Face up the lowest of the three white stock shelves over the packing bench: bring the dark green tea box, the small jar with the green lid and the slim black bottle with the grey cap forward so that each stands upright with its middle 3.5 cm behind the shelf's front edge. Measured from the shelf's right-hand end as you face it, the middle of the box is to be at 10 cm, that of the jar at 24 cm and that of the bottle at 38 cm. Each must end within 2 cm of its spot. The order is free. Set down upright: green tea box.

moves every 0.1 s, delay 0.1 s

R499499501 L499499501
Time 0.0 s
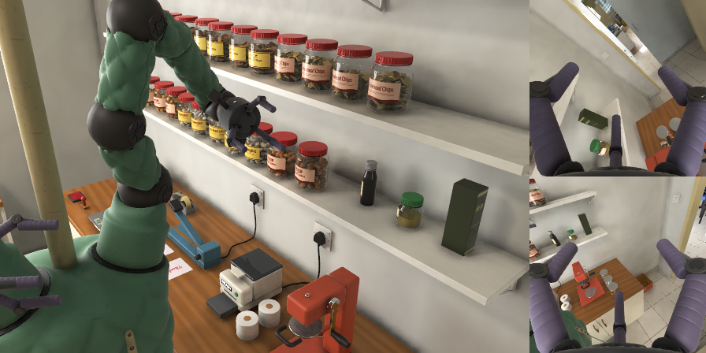C526 R436588364598507518520463409102e337530410 L503584472555507417420532450102e444525460

L503501500501501501500
L509504498502503503500
L520509495504505505500
L531514493507506508500
L543520491510504511500
L553525490514501513500
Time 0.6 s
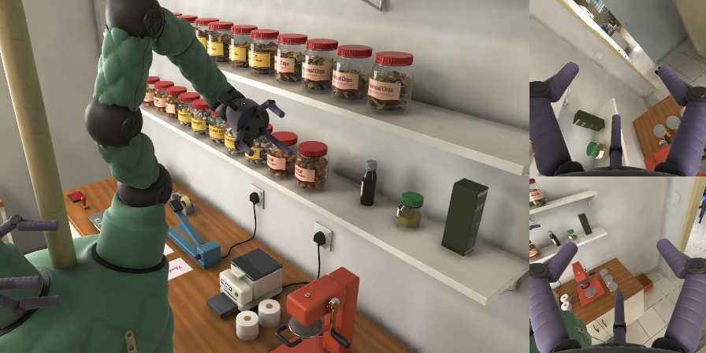C526 R436588364598507518520463409102e337530410 L508587470550513414416530455102e442524465

L560528489516496514500
L563528489517491513500
L563527489516487512500
L561525490515483511500
L558523492514480510500
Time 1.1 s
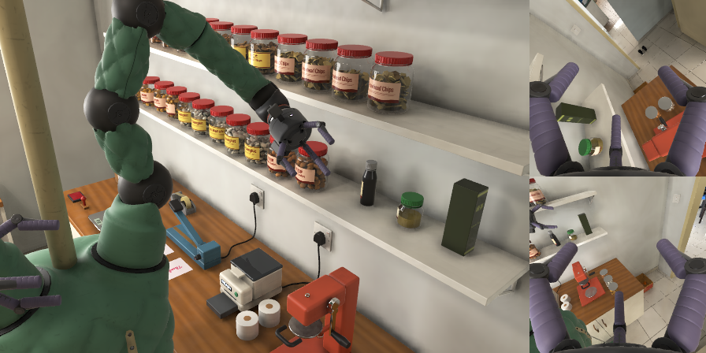C526 R436588365598507518520463409102e337530410 L534599465549541423413522456102e441524481

L555521493513478508500
L551519495511477507500
L549518496510477505500
L546516497509476504500
L544515497509476503500
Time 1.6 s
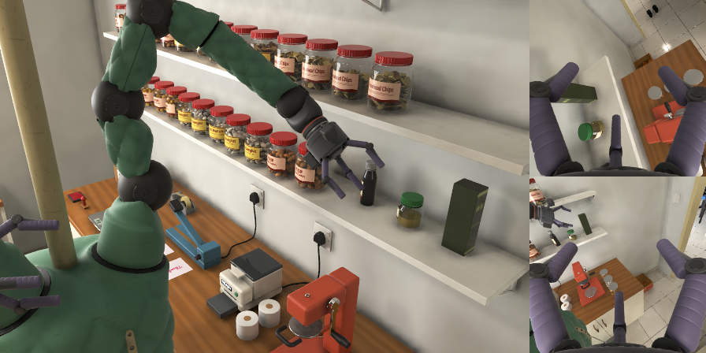C526 R436588365598507518520463409102e337530410 L557609462562558448426521436102e447525489

L541513498508476502500
L538512499508476501500
L535510500507475499500
L533508500507475498500
L531507501507475496500
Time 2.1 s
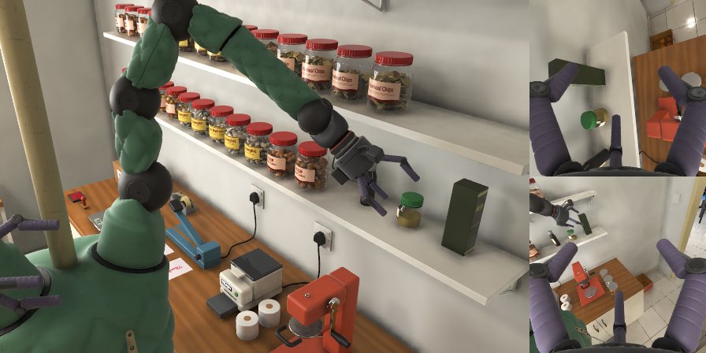C526 R436588365598507518520463409102e337530410 L574615461573565477450527418102e460527490

L529506501507476495500
L527505502507476494500
L525504502506476493500
L523503503506477492500
L521502503507477491500
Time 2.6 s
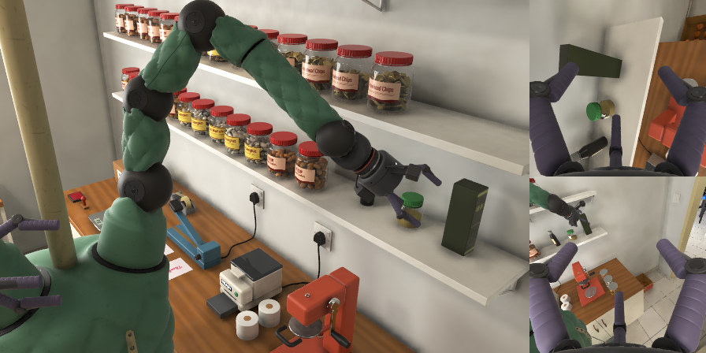C526 R436588365598507518520463409102e337530410 L585618461579561506478537410102e471531487

L519502504507478490500
L518501504507478489500
L516500504507479488500
L515499504507479487500
L512499504506481487500
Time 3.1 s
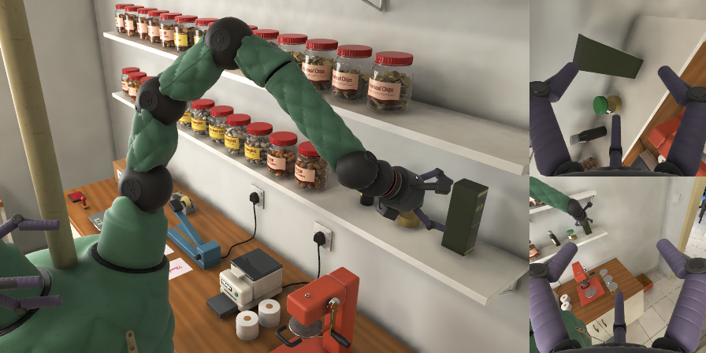C526 R436588365598507518520463409102e337530410 L594619463580549536512546412102e484539478

L510499504506484487500
L507497503505487489500
L505497503504490491500
L502497502503492494500
hold
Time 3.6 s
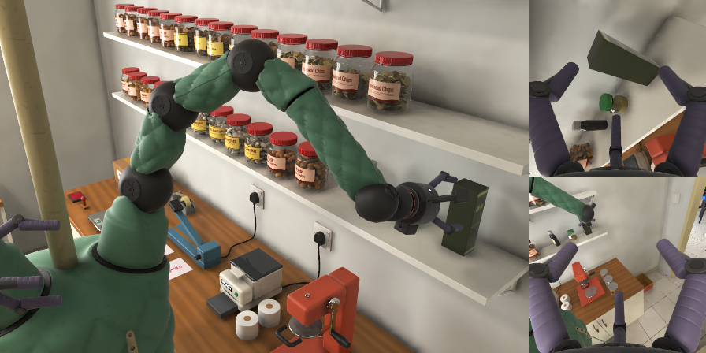C526 R436588365598507518520463409102e336530410 L598619464576532557539548421102e495547470

hold
hold
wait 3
L498497501
L497496501
hold
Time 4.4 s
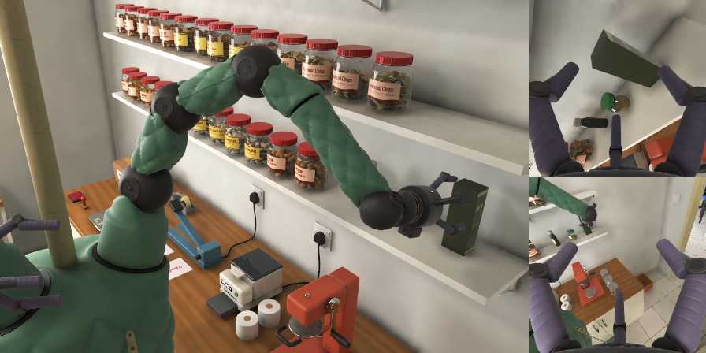C526 R436588365598507518520463409102e336530410 L599619464574529560543548424102e496549468

hold
hold
hold
L503499504
L509499509
L518500517
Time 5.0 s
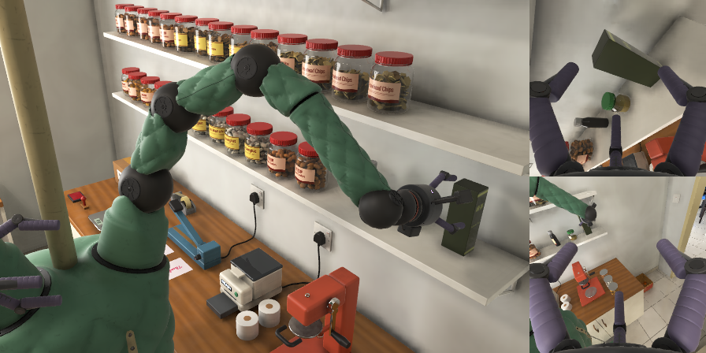C526 R436588365598507518520463409102e337530410 L599619464574529560543548424102e496548468

L526501523500501499500
L531502526
L532501527
L530500525
L526499522
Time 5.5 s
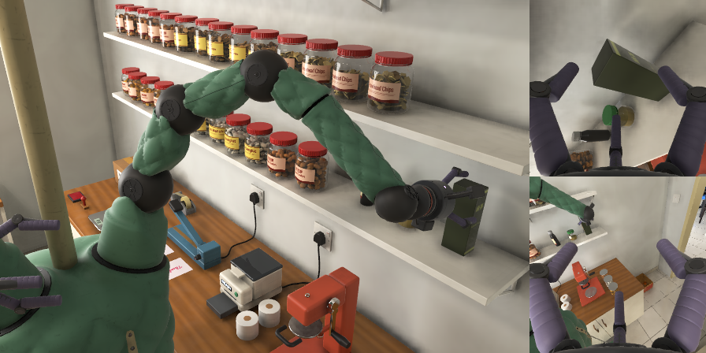C526 R436588365598507518520463409102e337530410 L611620474575529560543548423102e502553471

L521498518
L516497515
L511498511
L508498508
L504497505
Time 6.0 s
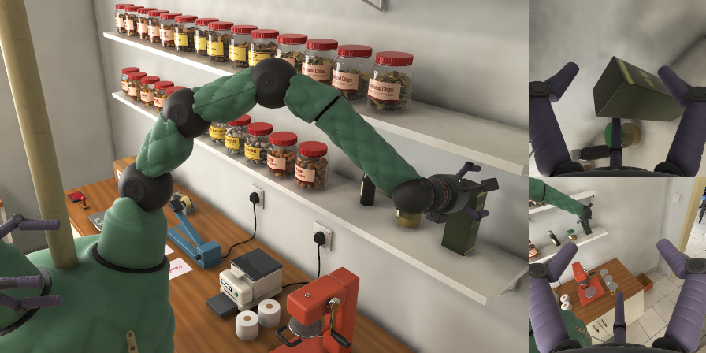C526 R436588365598507518520463409102e337530410 L619620480575529560543548423102e505556472

hold
hold
L498498500500500500460
L498498500500500500460
L498498500500500500460
hold
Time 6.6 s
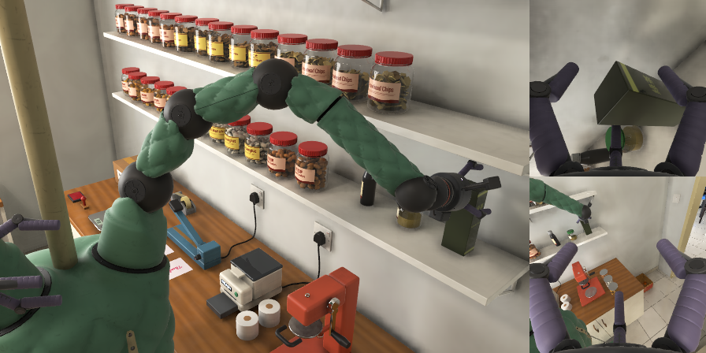C526 R436588365598507518520463409102e337530410 L620620481575529560543548423102e505556473

hold
L498498500500500500460
L498498500500500500460
L498498500500500500490
L498497501500500500490
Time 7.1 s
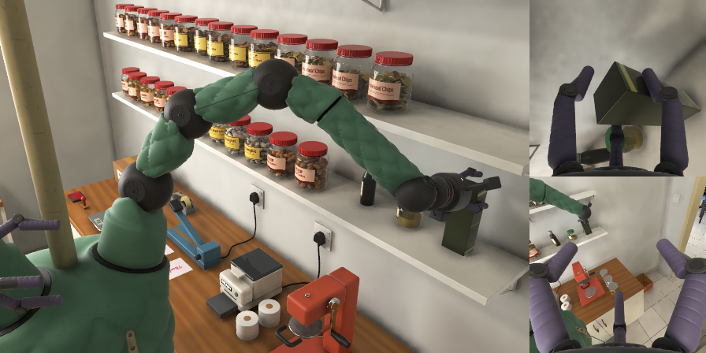C526 R436588365598507518520463409102e337530410 L620620481575529560542548423069e505556473

L498497501500500500490
hold
hold
hold
hold
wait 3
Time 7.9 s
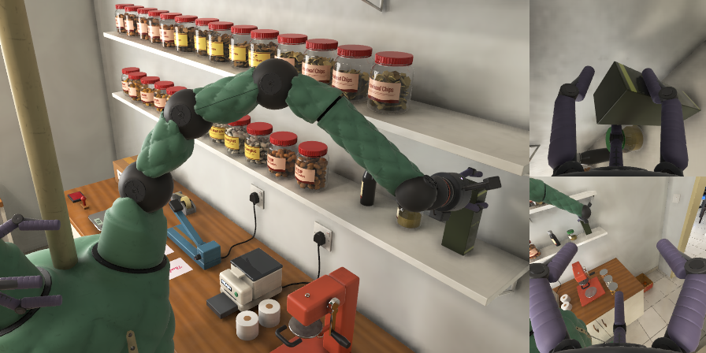C526 R436588365598507518520463409102e337530410 L620620481575529560542548423068e505556473

hold
L497492498
L495487495
L491486486
L486490477
L482494470
L481497467
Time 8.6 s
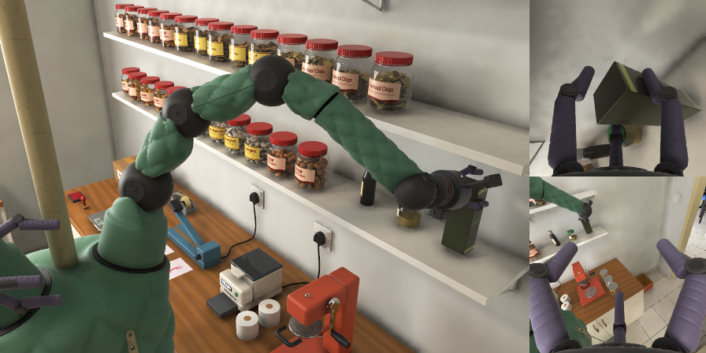C526 R436588365598507518520463409102e337530410 L618617477575529559542548423068e504554472

L481497468
L482499469
L483501472
L485504475
L489506484
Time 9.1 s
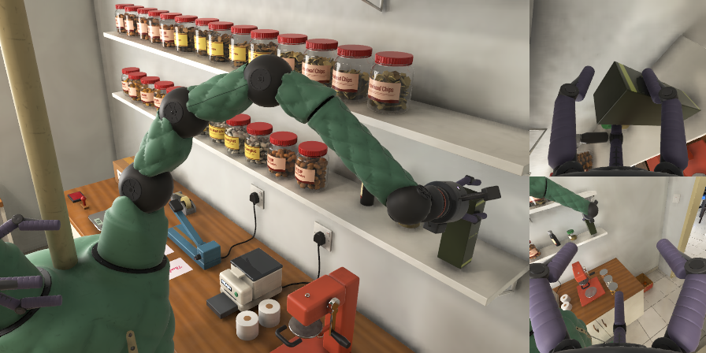C526 R436588365598507518520463409102e336530410 L611618464575529560542548423068e502553467

L494507491
L497505498
L498502500
hold
hold
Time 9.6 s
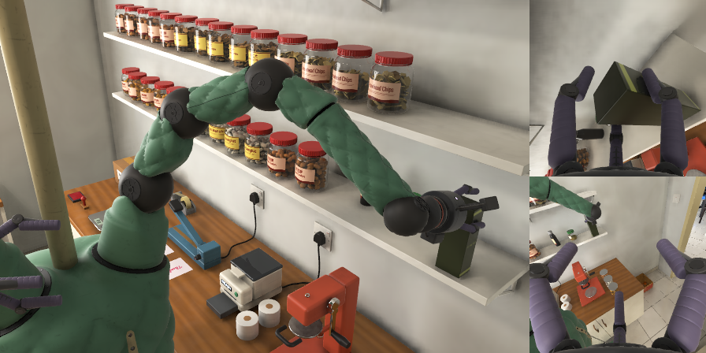C526 R436588365598507518520463409102e336530410 L610620461575529560542548423068e502554465

L498498500499500499533
hold
hold
L498498501500499500500
hold
L498498500
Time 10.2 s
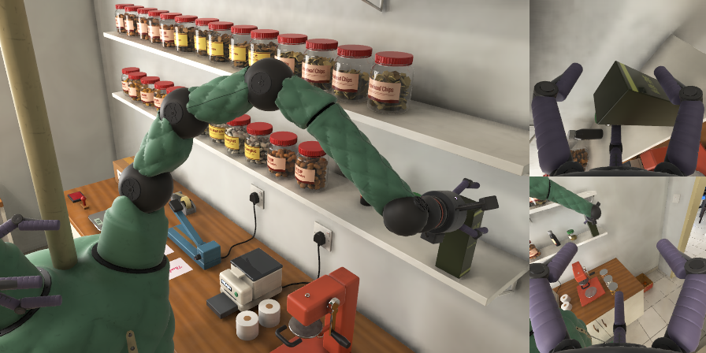C526 R436588365598507518520463409102e336530410 L609620461575529560543547423102e503554464

L497498499
L492498495500501500500
L485497490
L473497480
L462498474500501500500
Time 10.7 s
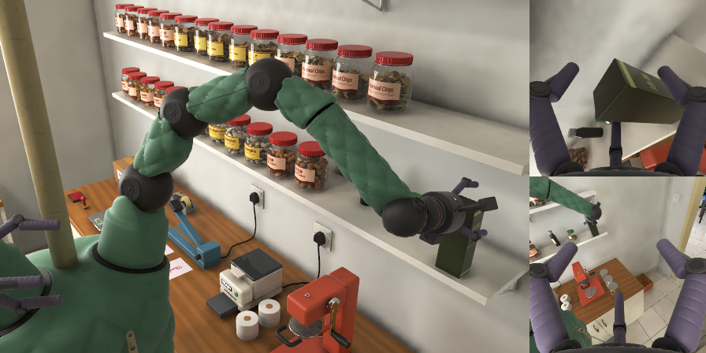C526 R436588365598507518520463409102e336530410 L608620459575529560543547423101e502554464

L451503481499503502500
L446508497498505504500
L450514523496508507500
L459519544495510508500
L467521559494511509500
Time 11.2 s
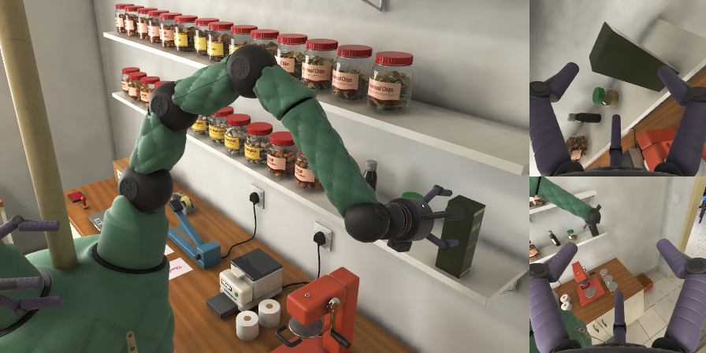C526 R436588364598507519520463409102e336530410 L589623456577534553535547419101e490545470

L471523564494511510500
L474523565495510509500
L477522564495509508500e474486531
L483521562497506506500
L489518558498504505500
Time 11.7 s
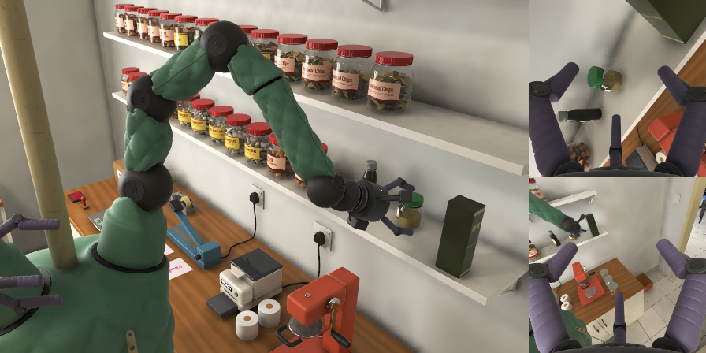C526 R436588365598507518520463409102e337530410 L578633482580547539517544412101e478539485

L495514547499502503500
L498509535
L499504520
hold
hold
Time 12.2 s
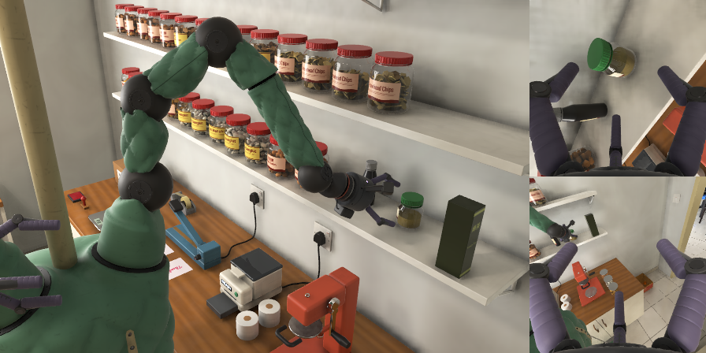C526 R436588365598507518520463409102e337530410 L577638497579550535513543411101e477539488

hold
L503500503
L509502506
L519506510
L527510513
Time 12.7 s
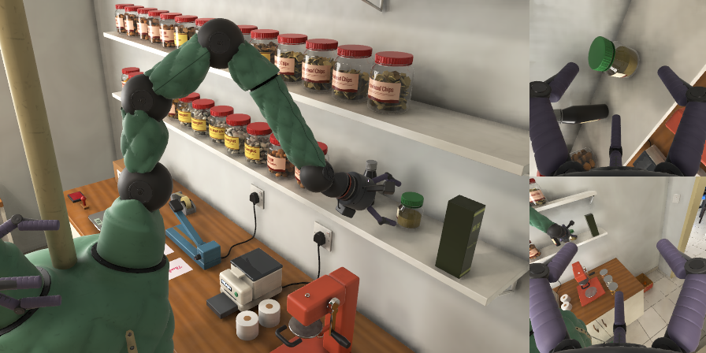C526 R436588365598507518520463409102e337530410 L580640499579550536513543411101e479540489

L532511516
L534510517
L531507516
L527504514
L522502511
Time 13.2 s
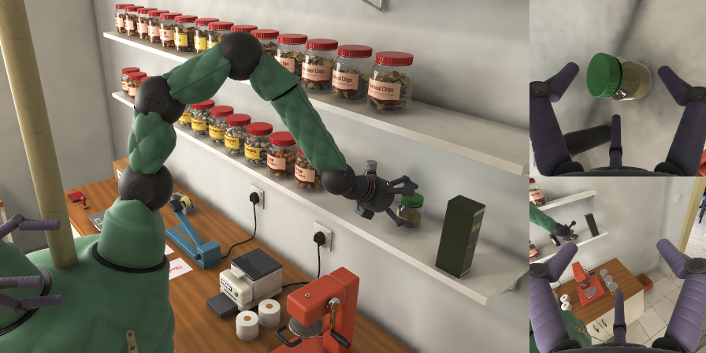C526 R436588365598507518520463409102e337530410 L592644505579550536513543411101e487546490

L517500509
L513499507
L509498505
L505498503
hold
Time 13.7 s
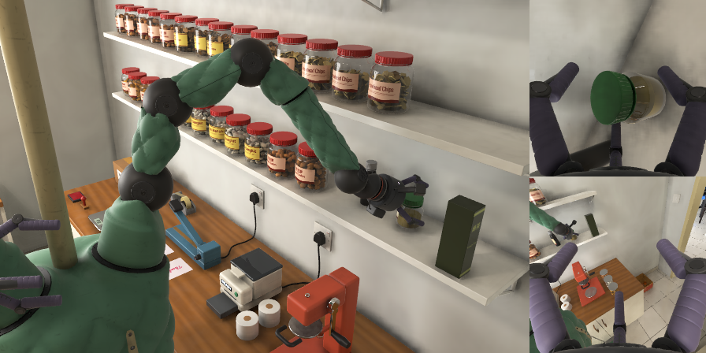C526 R436588365598507518520463409102e337530410 L599645508579550536513543411101e492549491

hold
L498498500500500500460
L498498500500500500460
L498499500500500500460
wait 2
L498498500500500500460
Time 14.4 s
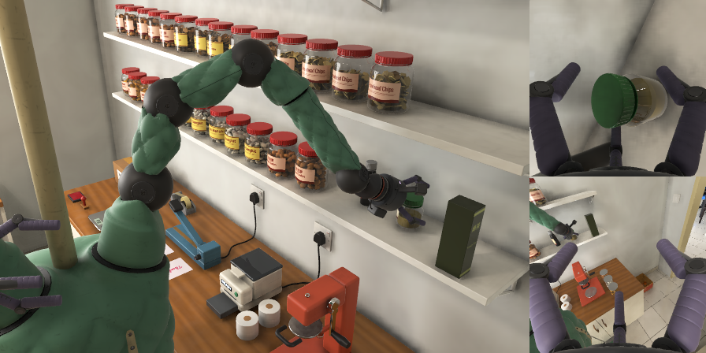C526 R436588365598507518520463409102e337530410 L600645509579550536513543411094e493550491

L498497500500500500460
L498497500500500500490
L498497500500500500490
L498497500500500500490
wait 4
L498492499
L496487496
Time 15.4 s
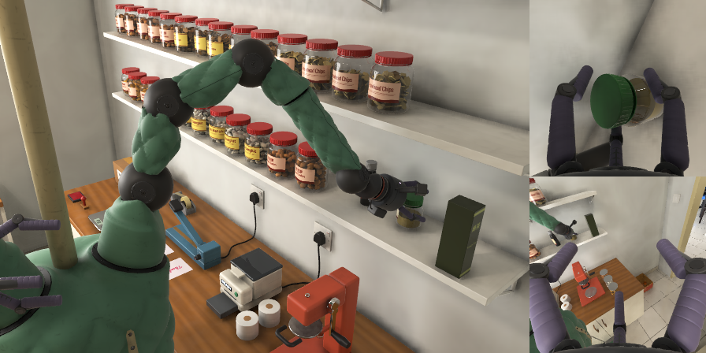C526 R436588365598507518520463409102e337530410 L600645508579550536513544411072e493550491

L491486487
L486490477
L483494470
L482497467500500499500
L483498468
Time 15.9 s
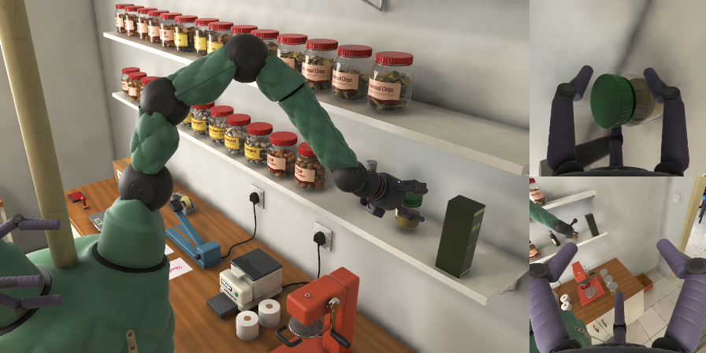C526 R436588365598507518520463409102e337530410 L597642503579550536513543411072e490547489

L482500470
L484500472
L486503475
L490506483
L494508491
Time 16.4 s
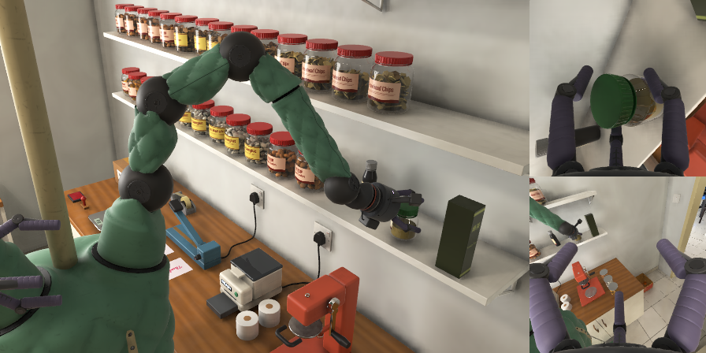C526 R436588365598507518520463409102e337530410 L591642490579550536513543411072e488545485

L497505497
L498502500499500500500
hold
hold
hold
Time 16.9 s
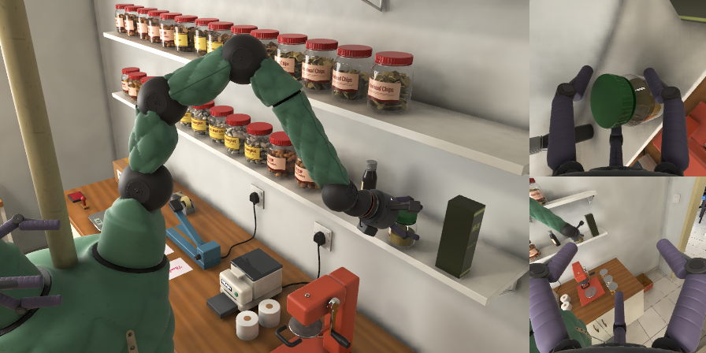C526 R436588365598507518520463409102e337530410 L590645488579550536513543411072e489546485

L498499500500500500530
hold
hold
hold
hold
hold
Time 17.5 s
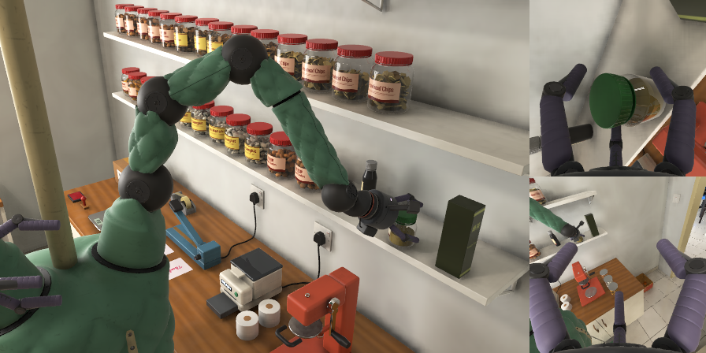C526 R436588365598507518520463409102e337530410 L589645488579550536513543411095e489547484

L497497500
L493495498
L487492495
L476488491
L465485488500500499500
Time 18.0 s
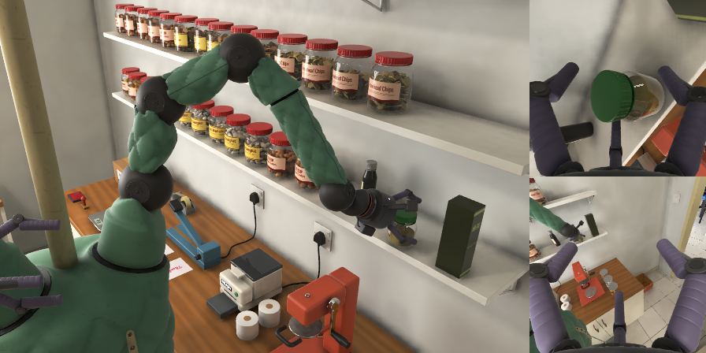C526 R436588365598507518520463409102e337530410 L588644487579550536513543411102e488546484

L454481493500499499500
L448479503500498498500
L450478521501496498500
L455479537501495498500
L461480549502494497500
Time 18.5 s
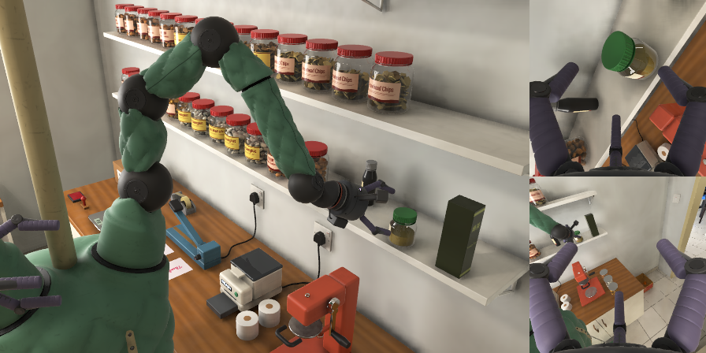C526 R436588365598507518520463409102e337530410 L568636489579548538517543411102e472537487

L465480555502493497500
L470480558502494497500
L476479558502494498500
L483480556
L489482550
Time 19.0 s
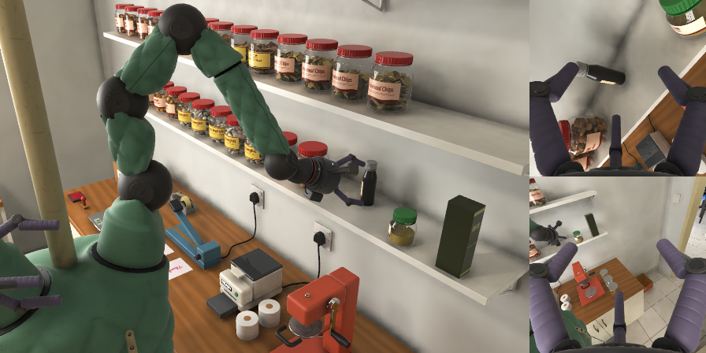C526 R436588365598507518520463409102e337530410 L557629512578544545525544414102e457532489

L494485540
L497488529500499500500
L498492517
hold
hold
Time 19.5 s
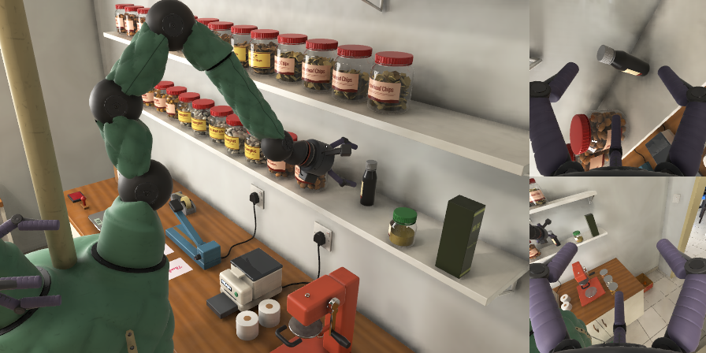C526 R436588365598507518520463409102e337530410 L555625523577544546526544414102e453531488

L499498501
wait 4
L500500501
hold
hold
hold
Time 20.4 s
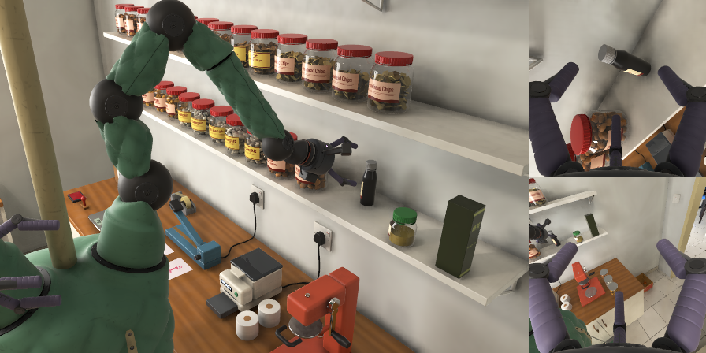C526 R436588365598507518520463409102e337530410 L556625524577544546526545414102e454531488

hold
L505499503500500500472
L512500508
L523502514
L531503520
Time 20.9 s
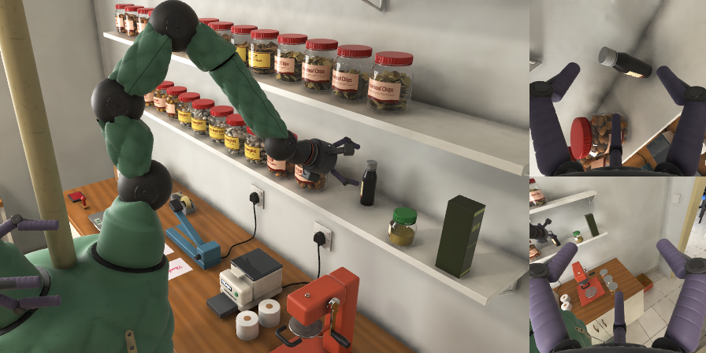C526 R436588365598507518520463409102e337530410 L558625525577544546526545414094e455531488

L535503522
L534501521
L528500518
L522498514
L515498511
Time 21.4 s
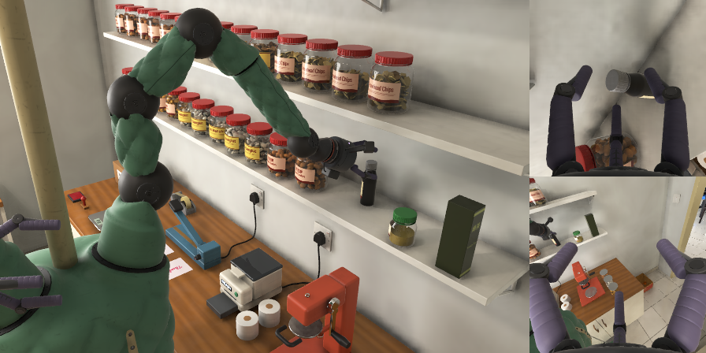C526 R436588365598507518520463409102e337530410 L572627533577544546526545414074e466535492

L511497507
L506498505
L502498502
hold
L498497500501500499460
